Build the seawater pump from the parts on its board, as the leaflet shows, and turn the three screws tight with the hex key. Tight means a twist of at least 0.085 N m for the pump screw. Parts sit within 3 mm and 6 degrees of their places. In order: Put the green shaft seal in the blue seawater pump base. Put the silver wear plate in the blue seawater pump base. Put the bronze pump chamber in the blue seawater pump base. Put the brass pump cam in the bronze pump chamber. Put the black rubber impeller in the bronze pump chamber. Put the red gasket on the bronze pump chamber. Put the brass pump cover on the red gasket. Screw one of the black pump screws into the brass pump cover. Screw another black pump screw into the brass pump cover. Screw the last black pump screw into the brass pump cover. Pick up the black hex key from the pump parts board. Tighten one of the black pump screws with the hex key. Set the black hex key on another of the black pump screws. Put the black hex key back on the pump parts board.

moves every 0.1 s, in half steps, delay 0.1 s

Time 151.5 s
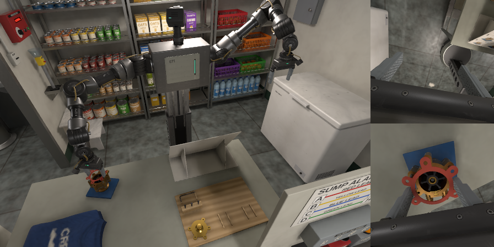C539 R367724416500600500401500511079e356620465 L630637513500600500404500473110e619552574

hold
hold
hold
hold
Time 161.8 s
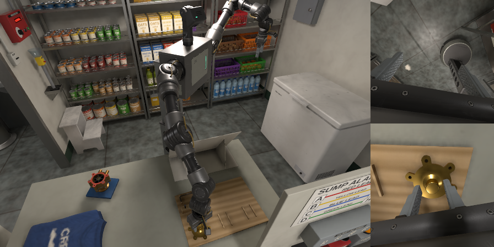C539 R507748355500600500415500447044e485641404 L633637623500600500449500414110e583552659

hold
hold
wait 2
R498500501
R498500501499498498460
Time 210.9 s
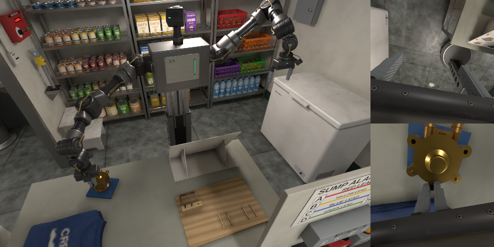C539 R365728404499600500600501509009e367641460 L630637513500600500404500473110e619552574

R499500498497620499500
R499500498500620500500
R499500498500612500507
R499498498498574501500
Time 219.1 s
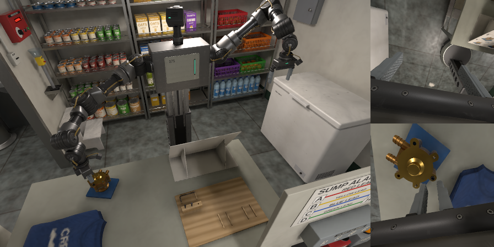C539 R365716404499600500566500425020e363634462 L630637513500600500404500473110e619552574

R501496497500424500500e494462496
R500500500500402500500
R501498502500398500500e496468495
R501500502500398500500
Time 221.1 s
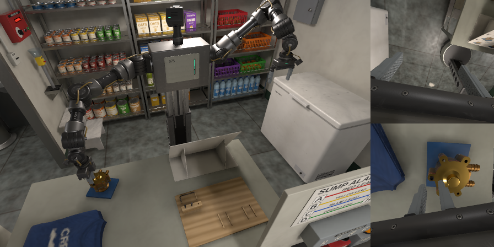C539 R366719404500600500481500598024e363621459 L630637513500600500404500473110e619552574

R501508502500490500500
hold
hold
hold
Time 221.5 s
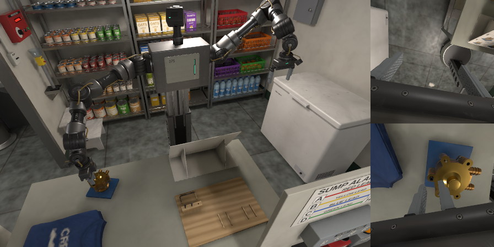C539 R367721404500600500475500597024e363622459 L630637513500600500404500473110e619552574

B500500503
B499500511
B497500523
R504498500 L502500504 B495500536
R504496500 B493500547
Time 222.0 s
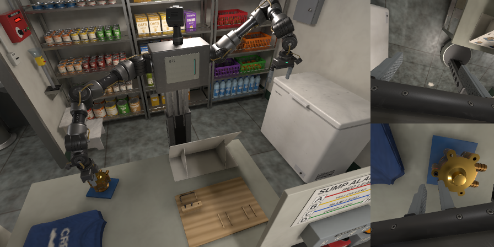C539 R371721401500600500472500596024e366622456 L631637518500600500405500470110e618552579

R505496502 L503500507 B492500556
L502500506 B492500564
R502500499500498500500 B491499571
L500500500 B490499575
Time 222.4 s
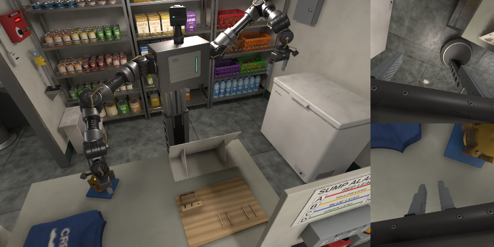C539 R404721387500600500454500589024e392622438 L636637552500600500412500452110e611552612

R502500499 B489499578
L500500504 B489499577
B490499576
B490499573
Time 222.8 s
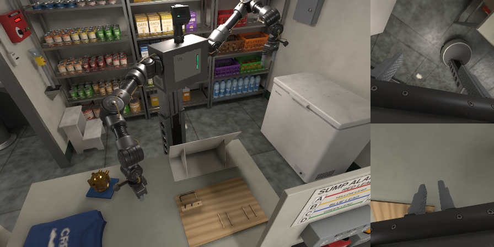C539 R446721379500600500434500575024e423622425 L634637592500600500425500433110e596552646

B491499568
L498498496 B492499560
R497502499 B493500551
B494500542
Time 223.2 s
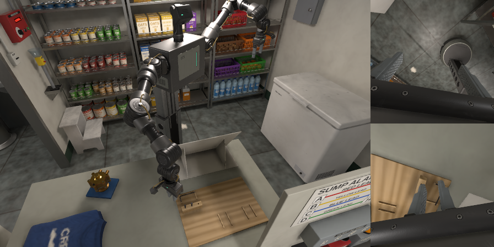C539 R482721379500600500421500561024e449622420 L625637626500600500440500420110e578552669

R496500500 L499500498 B496500530
L500500496 B498500520
R497500497
R497502497500502500500 L502500495
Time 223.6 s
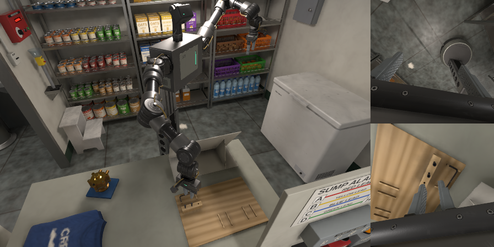C539 R496720382500600500416500554024e458622420 L619637639500600500447500415110e571552676

hold
hold
hold
hold
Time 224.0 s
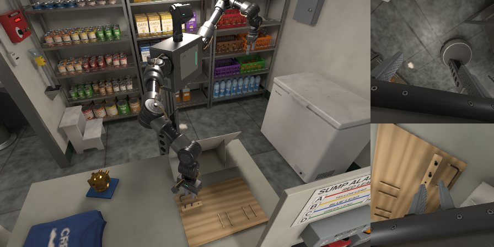C539 R496721381500600500417500555024e457622420 L619637638500600500446500416110e571552676

hold
hold
hold
hold
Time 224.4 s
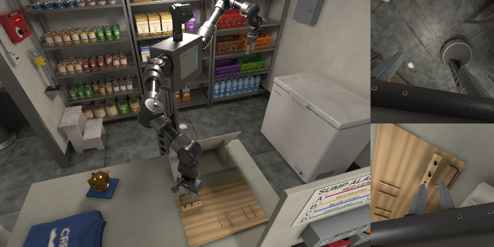C539 R496721381500600500417500555024e457622420 L620637638500600500446500416110e571552676

hold
R503506501
R504516500
R508534499500498500500
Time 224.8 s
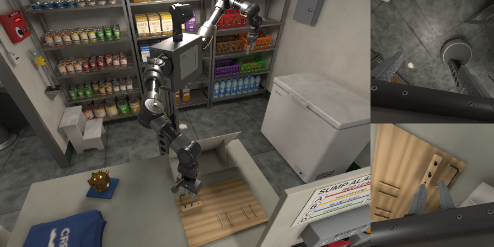C539 R496721381500600500417500555024e458623420 L619637638500600500446500416110e571552676

R510548498
R509560496
R506562498500498500500
R504552498
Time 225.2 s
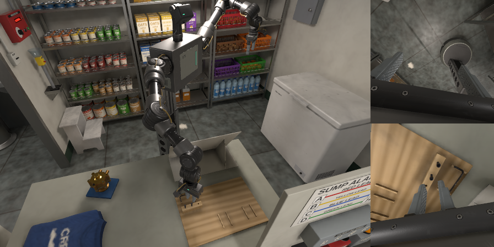C539 R498730381500600500416500555024e462628421 L619637638500600500446500416110e571552676

R500538500
R500526500
R500518500
hold
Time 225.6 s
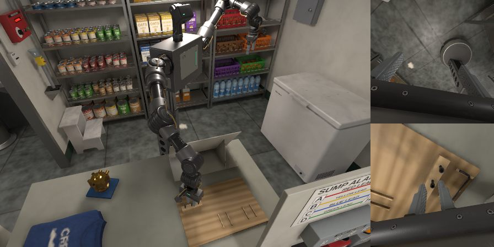C539 R498738381500600500416500554024e467635423 L620637638500600500446500416110e571552676

hold
R500500500
hold
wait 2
R499500503501500502476
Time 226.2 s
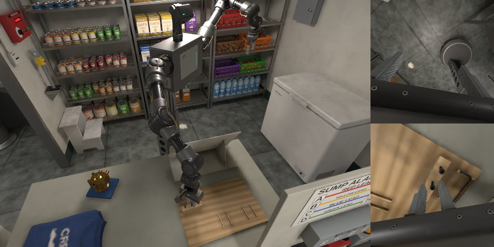C539 R498740381500600500416500554024e467636423 L619637638500600500446500416110e571552676

hold
hold
hold
R500498500
R500490500
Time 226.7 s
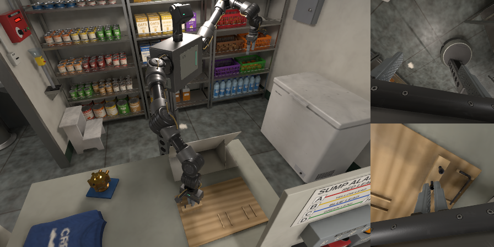C539 R498740381499600500416499554009e467636423 L620637638500600500446500416110e571552676

R500480500
R500468500
R498458501
R498444501
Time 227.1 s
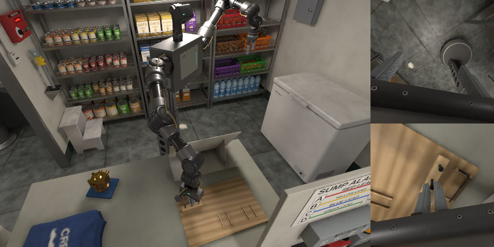C539 R498736381499600500416499554009e466633422 L619637638500600500446500416110e571552676

R499440503500498500500
R498446505500490500500
R498458510502480499500
R498470512502468499500
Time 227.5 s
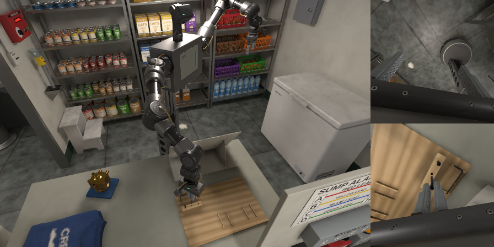C539 R498724382500600500414500550009e459624420 L619637638500600500446500416110e571552676

R498480512500462500500
R499488513500460500500
R499488513500460500500
R497488514500460500500e488480498
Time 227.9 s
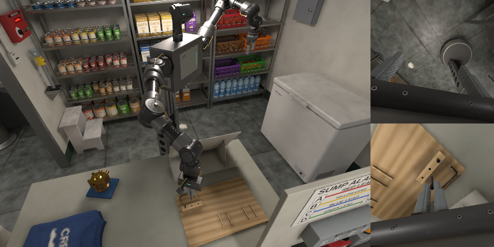C539 R497720384500600500404500527009e456621419 L619637638500600500446500416110e571552676

R497488514500460500500
R496488517500458500500
R497488519500460500500
R496488517501460502500
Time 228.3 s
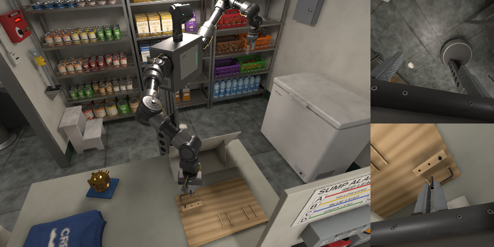C539 R497718387500600500400500498009e454618419 L619637638500600500446500416110e571552676

R496486517503460501500
R496486517502460499500
R497486519500460500500
R496488517500458500500
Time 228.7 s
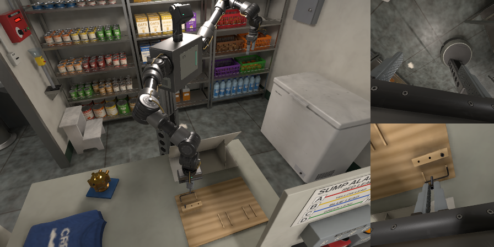C539 R496716390500600500403500474009e452616419 L620637638500600500446500416110e571552676

R497488514500458500500
R498490512500460500500
R499490513500460500500
R499490513500460500500e494486501
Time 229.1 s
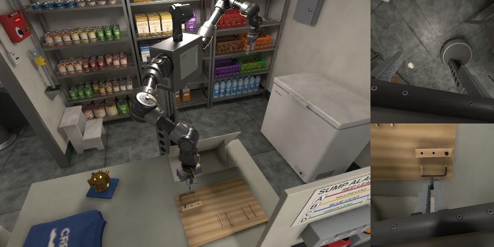C539 R496713393499600500416499445009e449613419 L619637638500600500446500416110e571552676

R499490513500460500500e494490501
R499490513502460499500e488500498
R497490514502460499500
R497490514500460500500
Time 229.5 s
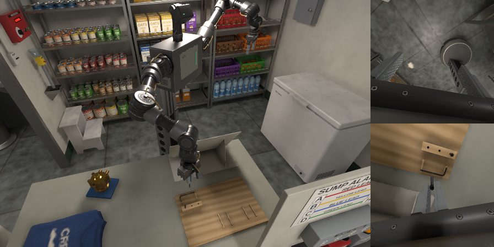C539 R496711396500600500432500426009e448612419 L620637638500600500446500416110e571552676

R497488514500458500500
R497488514500460500500
R497488514500462500500
R498490512500466500500
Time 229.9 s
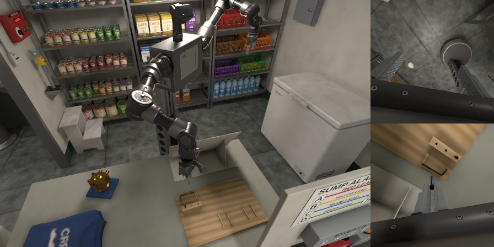C539 R495709399500600500459500409009e445611419 L619637638500600500446500416110e571552676

R498492510500472500500
R497496508501482502500
R498496505500488500500
hold
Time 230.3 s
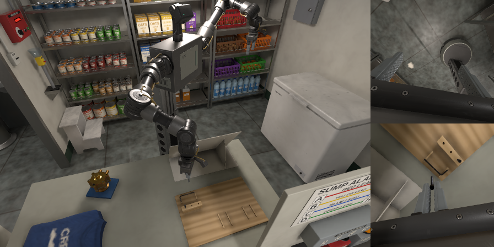C539 R495708401499600500475500403009e444610419 L619637638500600500446500416110e571552676

hold
hold
R500500500 B500500497
B501500489
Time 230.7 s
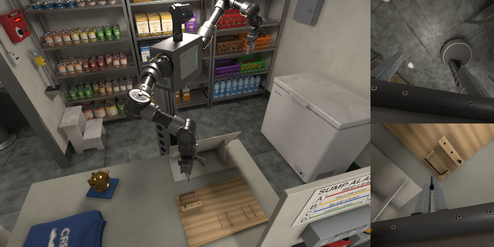C539 R495707401500600500476500403009e444610420 L620637638500600500446500416110e571552676

B503500477
B505500465
R497502497 L501500493 B506500454
B507500444
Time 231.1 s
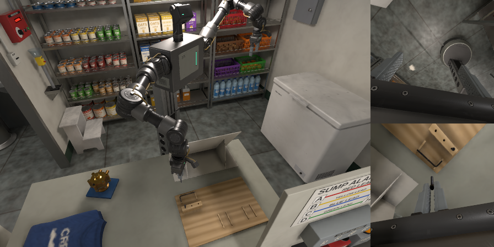C539 R479707399500600500467500405009e430610422 L626637623500600500439500421110e582552665

B509500435
R497500499 B510499430
B510499424
L499498498 B510499422
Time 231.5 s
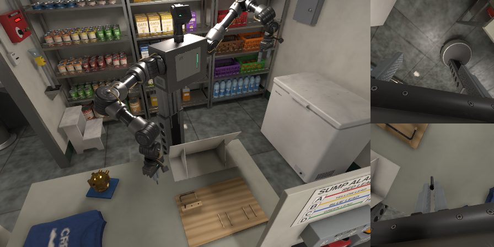C539 R449707398500600500451500413009e409610428 L634637591500600500425500433110e596552645

B510499423
R498500501 B510499423
B510499426
B510499431
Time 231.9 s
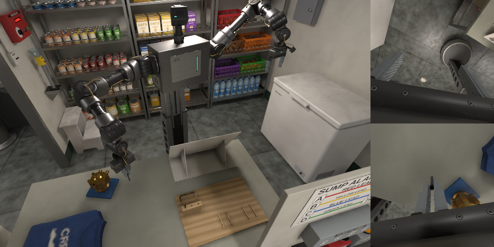C539 R412707405500600500432500427009e380610444 L636637551500600500412500452110e611551612

B508499438
B507500447
R503498501 L502500504 B506500457
L502500506 B505500467
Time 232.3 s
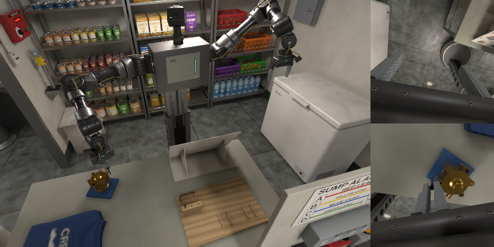C539 R385708416500600500420500440009e359610462 L631637520500600500405500469110e618551582

B503500477
L502502504 B501500490
R504498500
R504498500 L502500506
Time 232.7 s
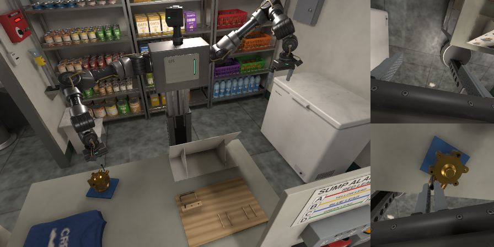C539 R377708421500600500417500444009e352610469 L629637511500600500403500474110e619552572

hold
hold
hold
hold
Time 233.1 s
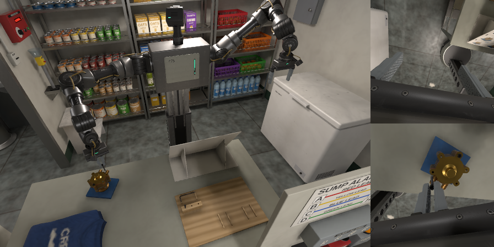C539 R378707421500600500417500444009e352610469 L629637512500600500403500474110e619552572

R498500501
hold
hold
hold
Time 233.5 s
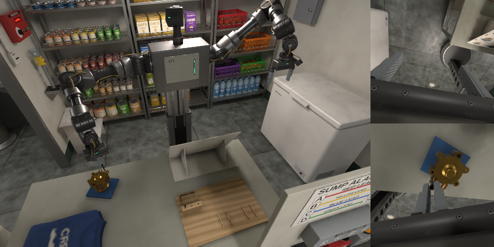C539 R377707421500600500417500444009e352610469 L629637512500600500403500474110e619552572

R499506498
R498514496
R498520496
R499522498
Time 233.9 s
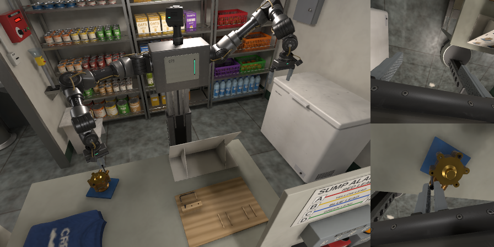C539 R377709420500600500417500444009e353611468 L629637512500600500403500474110e619552572

R500522500
R501518502
R501510502
hold
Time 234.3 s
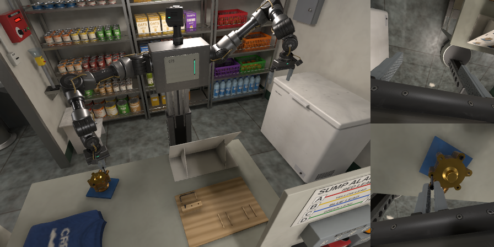C539 R377713420500600500417500444009e354613467 L629637512500600500403500474110e619552572

R500500500
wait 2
R500502500
R500504500
R500506500
R499508498
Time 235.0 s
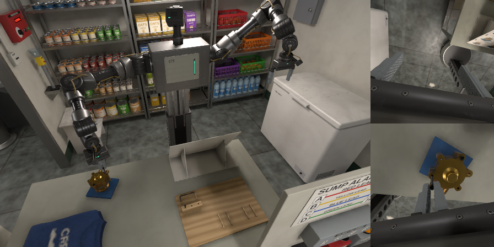C539 R377714420500600500417500444009e354613467 L629637512500600500403500474110e619552572

R499510498
R498512501
R500510500
R500510500
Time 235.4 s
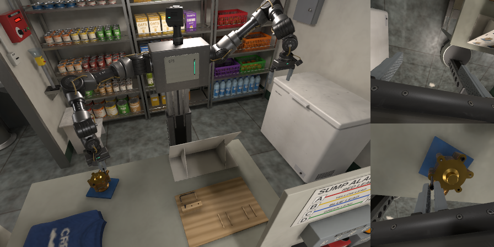C539 R377716420500600500417500444009e354614466 L629637511500600500403500474110e619552572

R500510500
R501512502
R501512502
R500512500
